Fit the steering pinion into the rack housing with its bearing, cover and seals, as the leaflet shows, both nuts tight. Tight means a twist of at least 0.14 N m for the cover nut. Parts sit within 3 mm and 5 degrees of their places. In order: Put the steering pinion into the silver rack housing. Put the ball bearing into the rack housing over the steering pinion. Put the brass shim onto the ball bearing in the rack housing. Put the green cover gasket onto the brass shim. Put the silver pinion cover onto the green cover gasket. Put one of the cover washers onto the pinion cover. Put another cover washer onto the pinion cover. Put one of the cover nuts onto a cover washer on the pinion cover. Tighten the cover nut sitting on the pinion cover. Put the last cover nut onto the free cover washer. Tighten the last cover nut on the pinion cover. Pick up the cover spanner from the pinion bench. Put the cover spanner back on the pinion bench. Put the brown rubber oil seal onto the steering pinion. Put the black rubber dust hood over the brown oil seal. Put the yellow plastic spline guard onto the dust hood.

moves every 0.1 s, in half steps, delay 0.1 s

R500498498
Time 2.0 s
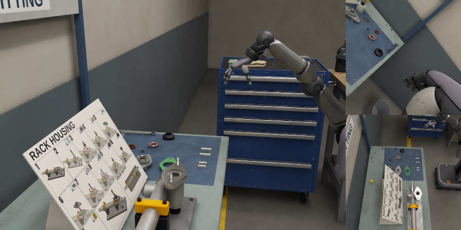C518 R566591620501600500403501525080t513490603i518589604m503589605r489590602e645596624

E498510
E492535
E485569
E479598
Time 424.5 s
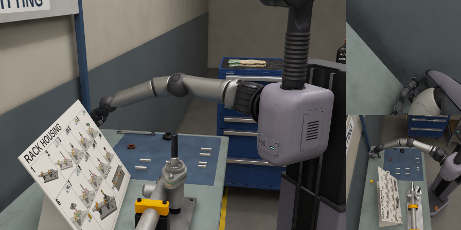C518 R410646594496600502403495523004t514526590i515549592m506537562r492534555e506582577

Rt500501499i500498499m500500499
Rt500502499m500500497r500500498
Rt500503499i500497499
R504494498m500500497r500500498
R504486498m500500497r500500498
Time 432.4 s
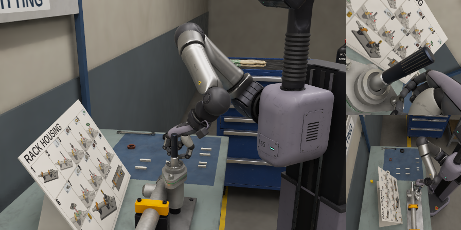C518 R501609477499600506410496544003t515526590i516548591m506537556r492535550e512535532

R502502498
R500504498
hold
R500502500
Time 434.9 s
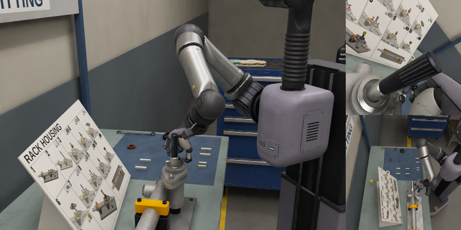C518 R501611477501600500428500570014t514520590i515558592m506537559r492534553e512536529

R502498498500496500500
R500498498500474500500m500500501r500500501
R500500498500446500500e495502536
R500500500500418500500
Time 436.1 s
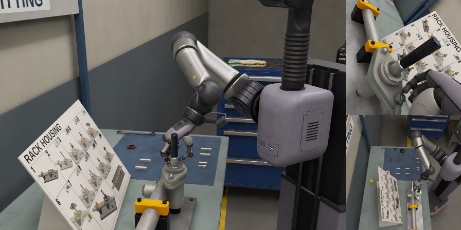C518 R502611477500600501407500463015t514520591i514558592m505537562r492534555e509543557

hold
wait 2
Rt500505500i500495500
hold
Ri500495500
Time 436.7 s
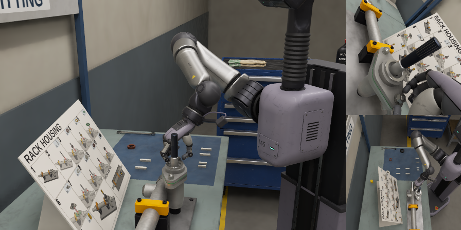C518 R502611477500600501408501462013t514521591i514557592m505537562r492534555e509544558

Ri501495500
Rt501502500i501495500
Rt500502500i500495500
Rt500503500i500495500
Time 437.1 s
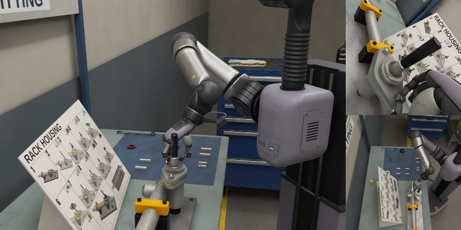C518 R502611477500600501408501462006t514525591i515551592m505537562r492534555e509544558

Rt500503500i500500499
Rt500500499i500497499
Rt500502498i501496498m500500499r500500499
R502500498500512500500t500505497i501493497m500500497r500500497
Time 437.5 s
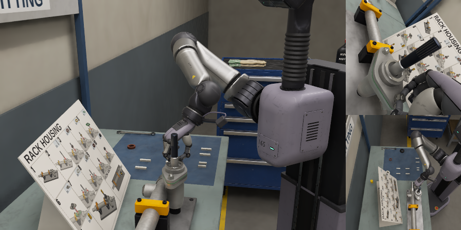C518 R502611477500600501408501462002t515527591i515549592m505537562r492534555e509544558

R502500500500532500500
R502498498500552500500t501506498i501493497m500500497
R504498498500568502500m500500497r500500498e502470428
R504498498500578502500r500500498
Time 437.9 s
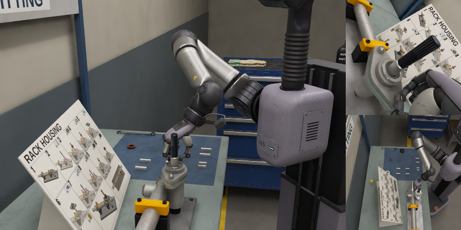C518 R501611477501600501403501478001t514528590i516546591m505537559r492534552e509541553

R504498498502584500500m500500497r500500498
R504498498502586500500r500500498e505482420
R504500498500584500500
R504500498500578502500m500500498r500501498
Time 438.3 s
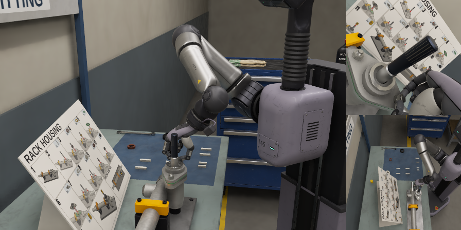C518 R501611477501600501404501528001t514528590i516546592m505537555r492534550e510537539

R504500498500570500500e503500448
R504500496500554500500
R502500496500530500500m500501499r500501499
Rt501503499i501497499
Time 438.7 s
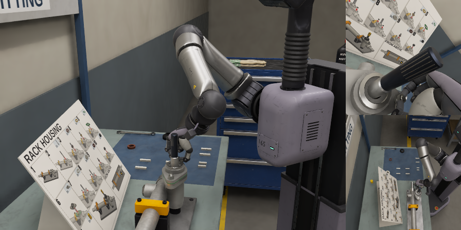C518 R501611477501600500426501567001t514528590i516546592m505537554r492535548e511536529

Rt501500500i500499500m500500501r500500501
Rt500498500i500501500m500499501r500499501
R502500498t499496500i499504500
Rt499493500i499509499m500499502r500499502
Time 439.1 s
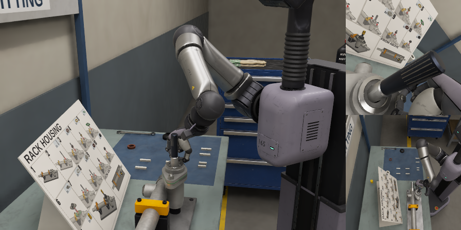C518 R501611477501600500430501571002t514527590i515547592m505537554r492535548e511536528

Rt500493500i499510499m500499505r500499504
Rt500496501i499508500m500500505r500499505
Rt500498500m500500505r500500504
R500498500500484500500r500500503
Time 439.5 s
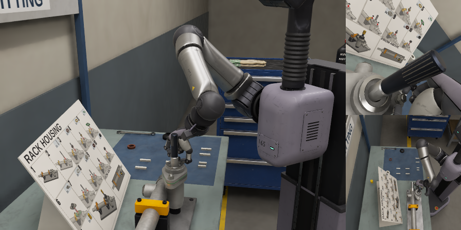C518 R502611477501600500429501571014t514520590i514558591m505536558r492534552e511536528

R500498500500458500500m500500503e497502528
R500498502500430500500
R500498502500410500500e494508570
R500498500500398500500
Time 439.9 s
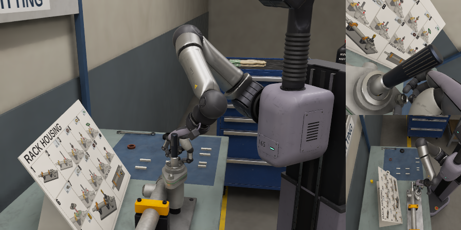C518 R501611477501600500415501553015t514520590i514559592m505536562r492534555e511536532

R500500498500394500500e490526593
R500500498500400502500
R500498498500408502500
R500498498500430502500
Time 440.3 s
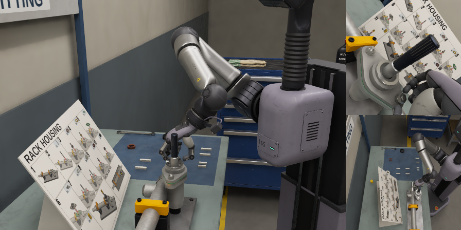C518 R502612477501600501400501492015t514520590i514559592m505536562r492534555e509540548

R500498498500462500500
R500498498500486500500
hold
R502500498
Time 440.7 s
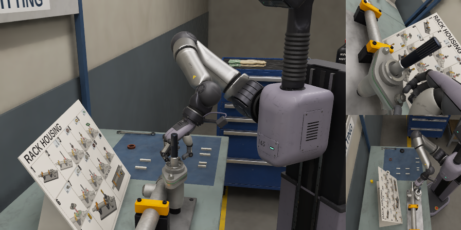C518 R502611477500600501408500462015t514520590i514559592m505536562r492534555e509544558

hold
Rt501504500i501495500
hold
Rt501504500i501495500
Ri500495500
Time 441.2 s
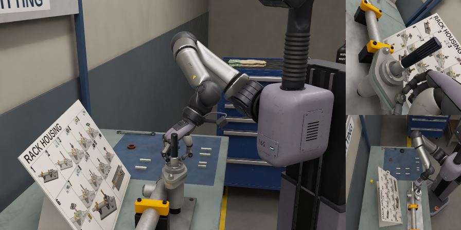C518 R502611477500600501408500462011t514522590i515555592m505536562r492534555e509544558

Rt500502500i500495500
Rt500502500i500495500
Rt500503500i501495500
Rt500503500i500500499
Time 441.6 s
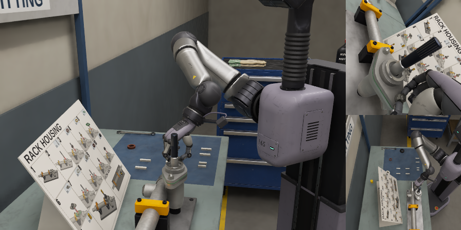C518 R502611477500600501408500462005t515525590i515550592m505536562r492534555e509544558

Rt500503500
Rt500503500
Rt500504500i500501500
Rt500499500
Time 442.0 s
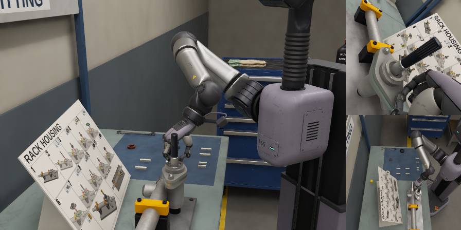C518 R502611477500600501408500462002t515529590i515550591m505536563r492534555e509544558

R500498498500512500500t500501499i500498500m500500499e497500490
R500500498500532500500t501504497i501495498m500500497r500500498
R500500498500554500500t501506497i501494497
R502500498500568500500m500500497r500500497
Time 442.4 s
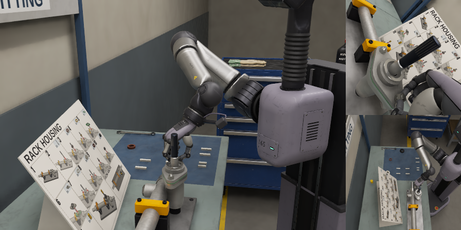C518 R502611477500600501404501473001t515529590i515548591m505536561r492534554e509543556

R502498498500578500500t501506498m500500497e503470420
R502500498500584500500i501496499r500500498
R502500498500586500500m500500497r500500498
R502498498502584500500r500500498e506490428
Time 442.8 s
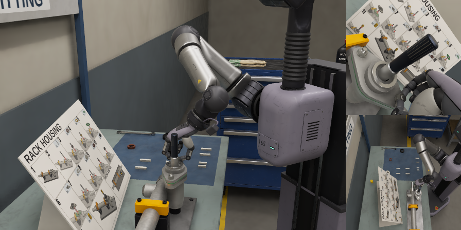C518 R502611477501600500402501522000t514529590i516548591m505536557r492534551e510538542

R502498498502578500500m500500497r500500498
R502498498500570500500
R502500498500554500500m500501498r500501498e501502466
R500500498500530500500
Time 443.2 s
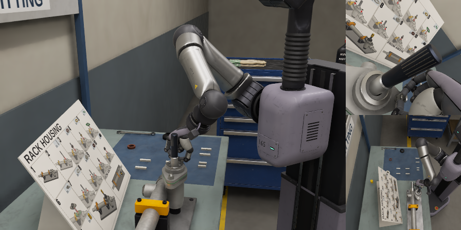C518 R502611477501600500423501564000t514529590i516548591m505537554r492534549e511536531

Rt501503499i500498499
Rt500499500i500499500m500499501r500499501
Rt500498500i500501500
Rt500497500i500503500
Rt500497500i500504500
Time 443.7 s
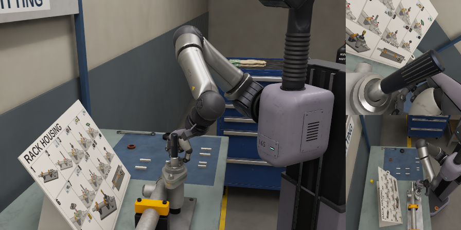C518 R502611477501600500429501571002t514528591i516548591m505537554r492534549e511537528

Rt500493501i499509500m500500502r500500502
Rt500494500m500500505r500500504
R502498500m500500505r500500504
Ri499502500m500500505r500500504
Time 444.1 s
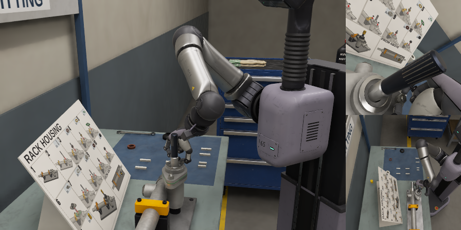C518 R502611477501600500429501571012t514522591i515556591m505536557r492533551e511537528

hold
R502498498500486500500m500500502
R500498498500458500500
R500498500500430500500r500500501e496502548
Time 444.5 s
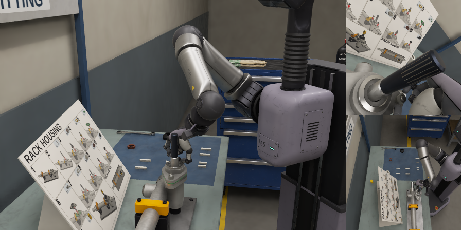C518 R502611477501600500428501569014t514520590i514558591m505536561r492533555e511536529

R498498502500410500500
R498500502500400500500e490518585
R498500500500394500500
R498500498500398502500
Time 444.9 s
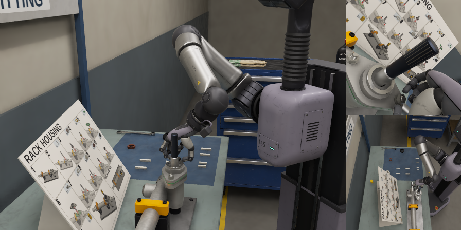C518 R501611477501600501403501525014t514520590i514558591m505536562r492533555e510537540

R500498498500408502500e493542596
R500498498500430502500
R500500498500462500500
R500500498
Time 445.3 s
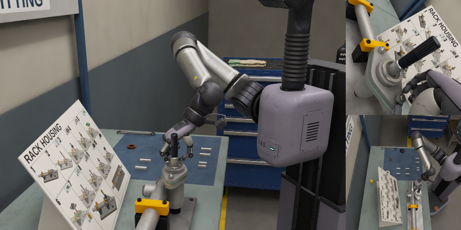C518 R501611477500600501405500467014t514520590i514558591m505536562r492533556e509544556

hold
R502498498500500500500
hold
hold
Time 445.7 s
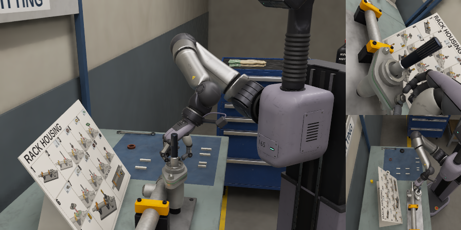C518 R501611477500600501408500462014t514520590i514558591m505536562r492533556e509545558

hold
Rt501505500i501495500
hold
Ri500495500
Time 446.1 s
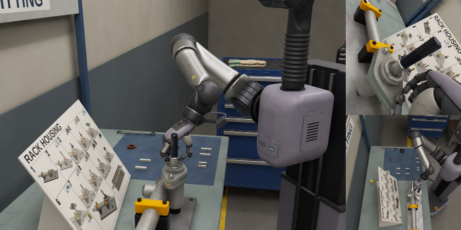C518 R501611477500600501408500462011t514522590i515556591m505536562r492533556e509545558

Ri500495500
Rt500501500i500495500
Rt500502500i501495500
Rt500503500i501495500
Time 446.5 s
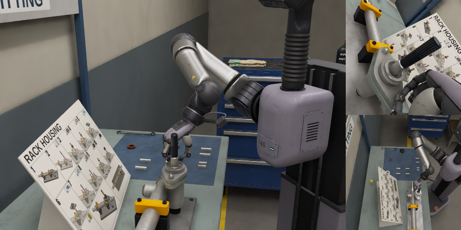C518 R501611477500600501408500462005t515526591i515550592m505536562r492533556e509545558

Rt500503500i500501500
Rt500500499i500498499
Rt500503498i500496497m500500498r500501498
R500500498500512500500t500505497i501493496m500500497r500500497
R502500498500532500500i501494497
R504498498500554500500t501506498i501494498m500500497r500500498
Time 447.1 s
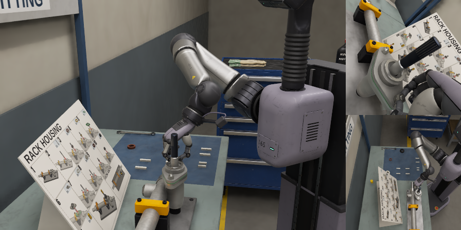C518 R501611477500600501407500463002t515527590i515548591m505536560r492534554e509545558

R504498498500568500500i501494498r500500498
R504500498500578500500m500500497r500500498e501470420
R504500498500584500500r500500498
R504500498500586500500
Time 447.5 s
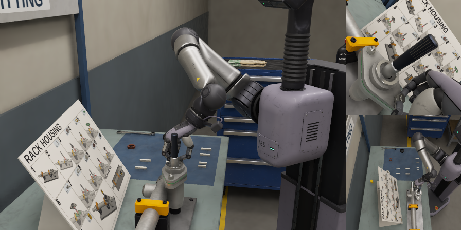C518 R501611477501600500400501502002t514527590i515548592m505536557r492534551e510539546

R504500498502584500500m500500498r500500498e504490428
R504500498502578500500
R504500496502570500500
R502500496500552500500m500501499r500501499
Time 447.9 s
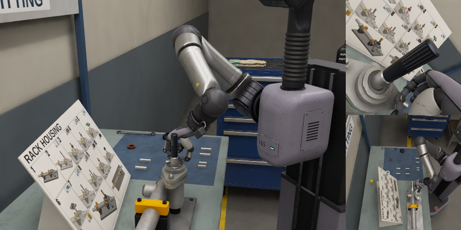C518 R501611478501600500415501552002t514527590i515548592m505536554r492534549e510537533

R502500496500530500500
Rt501503499i501497499e497506494
Rt500499500i500501500m500499501r500499501
Rt500497501i500503501
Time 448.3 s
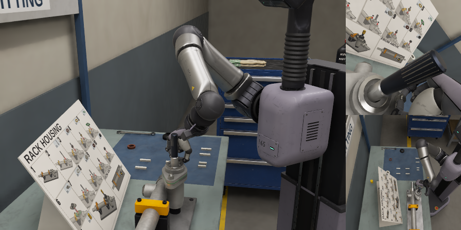C518 R501611477501600500430501571001t515529590i516547591m505537554r492535548e511537528

Rt499495501i499505501
Rt499493500i498508500m500500502r500500501
Rt500494501i499508500m500500504r500500503
Rt500496500m500500505r500500504
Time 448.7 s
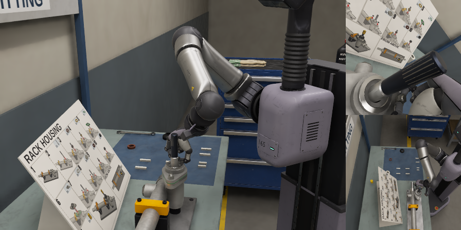C518 R502612477501600500430501571007t514524590i515552592m505536555r492534549e510537528

Rm500500505r500500504
Rm500501504r500500503
Rr500500502
R500498500500484500500
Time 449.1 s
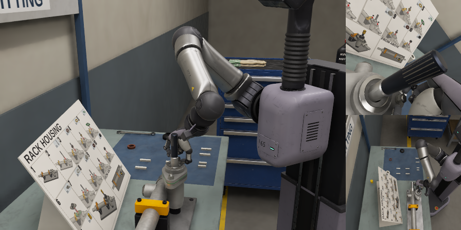C518 R502612477501600500429501571014t514520590i514558592m505536561r492533554e510537528

R500498500500458500500
R500498502500430502500e496500548
R500500502500410502500
R500500500500398500500e490516585
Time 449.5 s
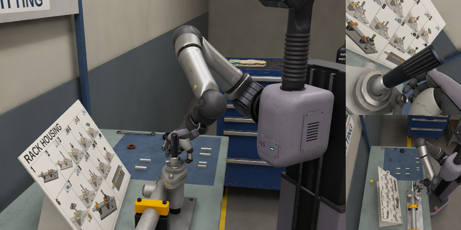C518 R501612477501600500415501553015t514520590i514558592m505537562r492533555e510537532

R498500498500394500500
R498500498500398500500
R500498498500408500500e493542596
R502498498500432500500
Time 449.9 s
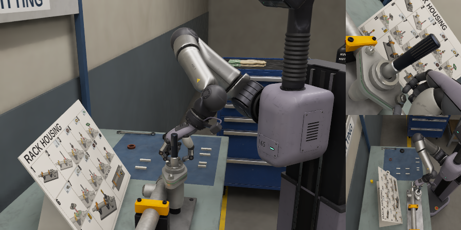C518 R501612477501600501400501492015t514520590i514559592m505537562r492533555e509540549

R502498496500462500500i500499499
hold
hold
hold
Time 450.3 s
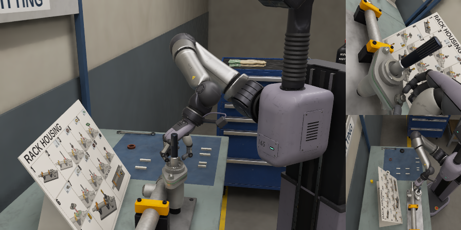C518 R502611477500600501408501462015t514520590i514558591m505537562r492533555e508545558

Rt500504500i500496500
Rt501505500
Ri501495500
Ri500495500
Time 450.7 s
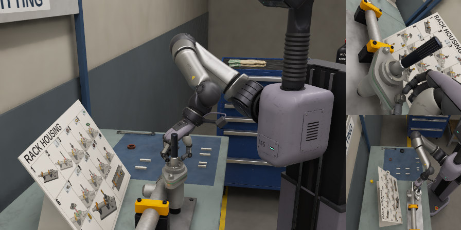C518 R501612477500600501408501462011t514523590i514556591m505537562r492533555e508545558

Rt500502500i501495500
Ri501495500
Rt500502500i501495500
Rt500503500i499500500
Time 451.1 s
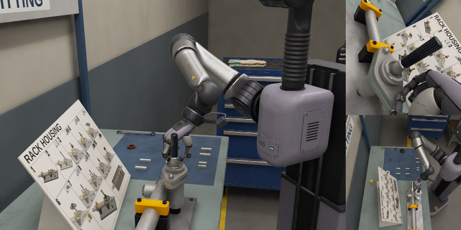C518 R501611477500600501408501462005t515526590i515550592m505537562r492533555e508545558

Rt500504500
Rt500504500i500502500
R502500498500502500500t500500499i500498499
R500500498500520500500t500502498i501495498m500500499
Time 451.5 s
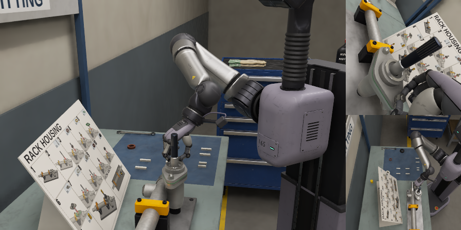C518 R502611477500600501408501462002t515529591i515550592m506537562r492533555e508545558

R500500498500542500500t500504497i501493497m500500497r500500498
R502500498500564500500t500506497i501493497
R504498498500574502500i501495498m500500497r500500497e503468422
R504498498500582502500t501505498m500500497
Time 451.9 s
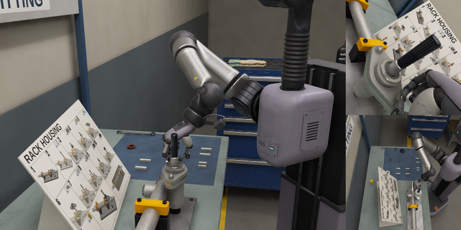C518 R501612477501600501401501483000t514529589i516546590m506537560r492533553e509542551

R504498498502586500500r500500498
R504500498502586500500t502506498i501495498m500500497r500500498e505488424
R504500496500582500500r500500498
R504500498500574500500
